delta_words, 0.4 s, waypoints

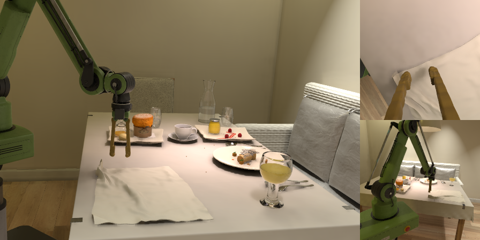R -196 431 1312, 0 100 0, 100 0 2, 39. Camera 499, 1 22 98, 100 -6 0

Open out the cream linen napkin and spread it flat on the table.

R right 83 down 8 away 21 ccw 7 close 6
